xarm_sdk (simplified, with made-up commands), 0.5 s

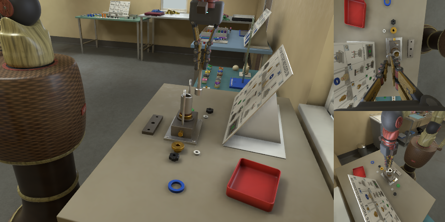R 629 -147 1050, -1 0 -100, -96 28 1, 9. Base. Camera 495 -913 1263, 4 89 -44, 100 -3 3
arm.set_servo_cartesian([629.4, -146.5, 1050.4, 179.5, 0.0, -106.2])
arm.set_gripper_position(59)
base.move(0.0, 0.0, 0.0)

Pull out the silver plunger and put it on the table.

arm.set_servo_cartesian([673.9, -162.2, 954.2, 179.8, 0.0, -106.2])
arm.set_gripper_position(3)
base.move(0.1, -0.1, 0.0)
